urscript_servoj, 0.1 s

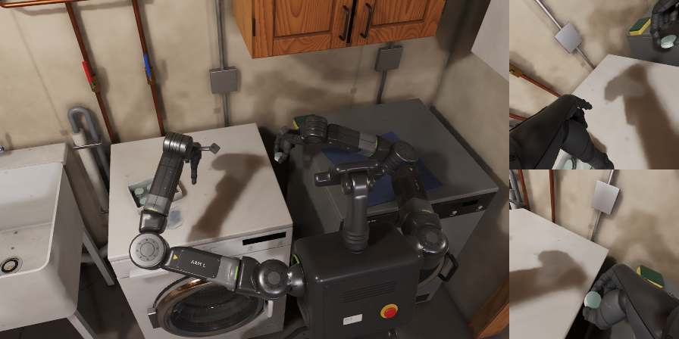R joints 112 16 -70 91 -114 81 -106, 595 67 79, -3 34 -94, 99 10 0, 16, tips 16 24 124, 15 65 126, 6 45 62, -10 43 56, -22 42 51. L joints 132 69 -85 95 94 -81 13, 559 363 116, 0 -1 -100, -96 27 0, 72, tips 15 12 123, 16 -105 124, 6 -44 75, -10 -40 66, -22 -39 60. Torso joints 104. Camera -442 386 1081, 69 -15 -70, -23 -97 -1
servoj([1.9613, 0.2756, -1.2249, 1.5855, -1.9875, 1.4167, -1.8443]) # right
rq_move(212) # right
set_thumb([0.016, 0.024, 0.124]) # right
set_index([0.015, 0.065, 0.126]) # right
set_middle([0.006, 0.045, 0.062]) # right
set_ring([-0.010, 0.043, 0.056]) # right
set_little([-0.022, 0.042, 0.051]) # right
servoj([2.3101, 1.2019, -1.4902, 1.6605, 1.6461, -1.4061, 0.2222]) # left
rq_move(64) # left
set_thumb([0.015, 0.012, 0.123]) # left
set_index([0.016, -0.105, 0.124]) # left
set_middle([0.006, -0.044, 0.075]) # left
set_ring([-0.010, -0.040, 0.066]) # left
set_little([-0.022, -0.039, 0.060]) # left
set_torso([0.104])

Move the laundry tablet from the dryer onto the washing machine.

servoj([1.9417, 0.1760, -1.2667, 1.5920, -2.0466, 1.4019, -1.7480]) # right
rq_move(251) # right
set_thumb([0.016, 0.039, 0.121]) # right
set_index([0.018, 0.051, 0.122]) # right
set_ring([-0.010, 0.044, 0.055]) # right
set_little([-0.021, 0.041, 0.051]) # right
servoj([2.3108, 1.2006, -1.4903, 1.6609, 1.6455, -1.4071, 0.2243]) # left
set_index([0.016, -0.106, 0.124]) # left
set_middle([0.007, -0.043, 0.075]) # left
set_little([-0.021, -0.039, 0.060]) # left
